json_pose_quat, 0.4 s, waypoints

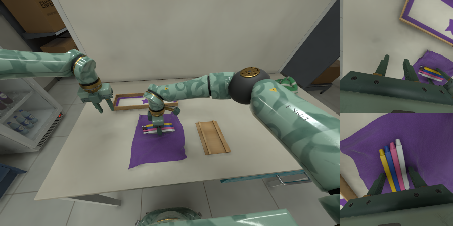R 507 13 818, 0 0 -100, -100 -1 0, 64. L 562 251 920, 0 0 -100, 17 -98 0, 39. Base. Head -6 49. Camera 170 -7 1308, 66 -6 -75, -10 -100 0
{"right": {"position": [0.507, 0.013, 0.818], "rotation": [0.001, 0.709, -0.705, 0.000], "gripper": 0.064}, "left": {"position": [0.562, 0.251, 0.920], "rotation": [0.002, -0.996, -0.087, 0.000], "gripper": 0.039}, "base": [0.000, 0.000, 0.000], "head": [-0.097, 0.850]}

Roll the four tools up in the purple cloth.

{"right": {"position": [0.510, 0.009, 0.851], "rotation": [0.001, 0.724, -0.690, 0.000]}, "left": {"position": [0.563, 0.250, 0.920]}}
